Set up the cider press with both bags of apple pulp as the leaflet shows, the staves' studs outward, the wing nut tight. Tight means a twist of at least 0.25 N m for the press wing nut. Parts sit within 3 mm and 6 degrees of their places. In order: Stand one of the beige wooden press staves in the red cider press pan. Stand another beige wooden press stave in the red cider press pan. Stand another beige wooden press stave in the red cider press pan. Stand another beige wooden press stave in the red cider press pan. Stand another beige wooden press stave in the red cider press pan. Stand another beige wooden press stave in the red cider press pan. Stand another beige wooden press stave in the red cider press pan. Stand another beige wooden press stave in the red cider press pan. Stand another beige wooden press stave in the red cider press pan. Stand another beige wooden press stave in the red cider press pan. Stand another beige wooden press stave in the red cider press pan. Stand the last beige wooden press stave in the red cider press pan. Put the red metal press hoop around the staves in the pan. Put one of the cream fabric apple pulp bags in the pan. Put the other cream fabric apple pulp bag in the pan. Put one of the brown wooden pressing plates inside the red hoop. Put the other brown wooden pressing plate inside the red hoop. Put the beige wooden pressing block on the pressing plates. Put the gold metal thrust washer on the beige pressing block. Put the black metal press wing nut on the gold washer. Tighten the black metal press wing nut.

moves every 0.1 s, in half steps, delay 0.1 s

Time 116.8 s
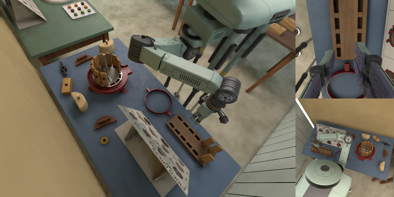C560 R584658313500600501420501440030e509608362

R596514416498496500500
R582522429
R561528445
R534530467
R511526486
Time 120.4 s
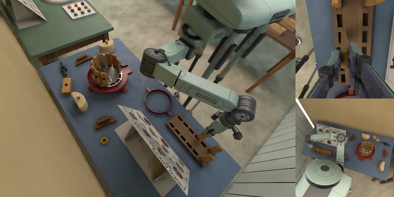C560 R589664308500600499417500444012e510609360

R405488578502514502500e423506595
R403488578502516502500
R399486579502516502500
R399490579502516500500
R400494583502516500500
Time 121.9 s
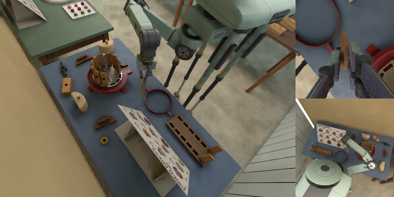C560 R508655372501600500401501485011e499614463

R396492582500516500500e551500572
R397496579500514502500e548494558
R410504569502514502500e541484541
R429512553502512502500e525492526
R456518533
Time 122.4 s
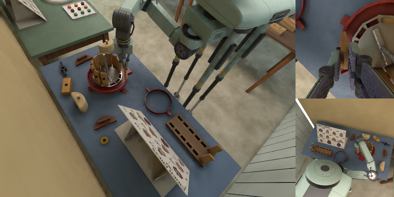C560 R482655393501600500400501499011e510612477

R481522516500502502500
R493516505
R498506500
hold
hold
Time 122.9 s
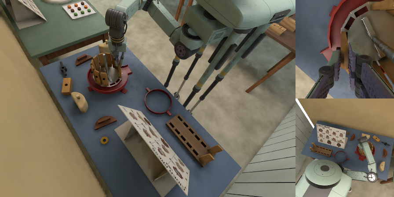C560 R478657396501600500400501501011e511614478

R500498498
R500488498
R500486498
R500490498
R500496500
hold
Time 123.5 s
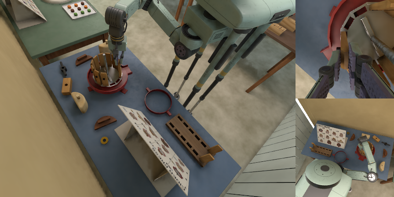C560 R478655396500600500400500501011e511613478

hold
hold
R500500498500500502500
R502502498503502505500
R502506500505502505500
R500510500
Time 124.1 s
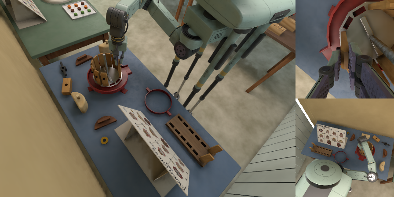C560 R478656396497600502400497502011e511612477

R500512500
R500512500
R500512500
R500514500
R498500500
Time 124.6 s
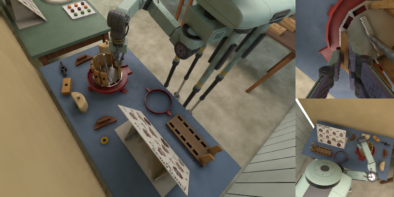C560 R478658395497600502400497502011e511612477

R498498500
hold
hold
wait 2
R500496500
R500490500
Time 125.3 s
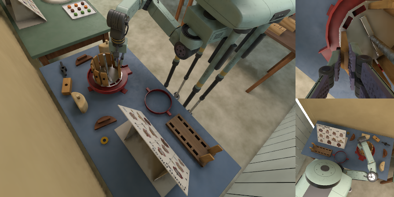C560 R478657395497600502400497502011e511612477

R500484500
R502488500
R502492500
hold
hold
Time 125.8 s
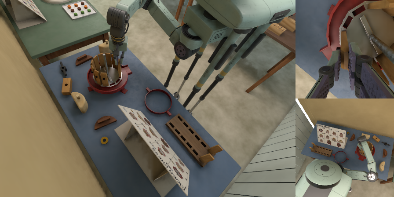C560 R478654395497600502400497502011e511611477

hold
R500502502
R500506502
R498510500500498500500
R498512500
R500510500
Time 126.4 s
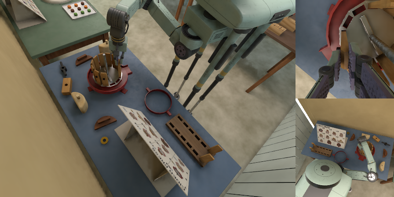C560 R478656396498600502400497501011e511612477

R500510500
R500510500
R500512500
R500512500
R500510500
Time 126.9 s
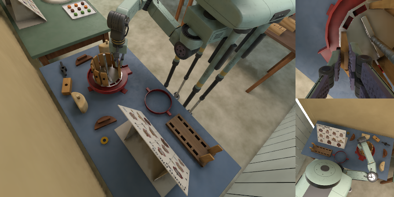C560 R478659396497600502400497501011e511614478

R500510500
R500510500
R500506502
hold
R500500500
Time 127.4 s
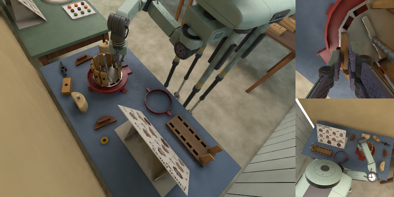C560 R478661396497600502400497501011e511615478

hold
R500500500502500500515
R500500500500500500514
hold
hold
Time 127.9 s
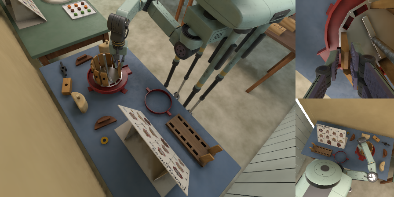C560 R478661396497600502400497501025e511614478

R500498500
R500476500
R502452498500500500505
R506448491500498500500
R515456481500496500500
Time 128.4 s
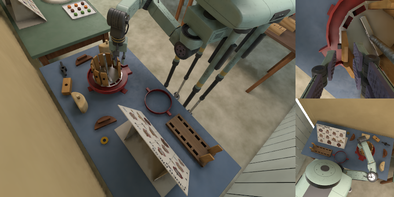C560 R478653395497600502400497500030e511611477

R540472455502492500500
R569486427502488500500
R587498412500486500500
R590506411500486498500
R592510408500486498500e460480422
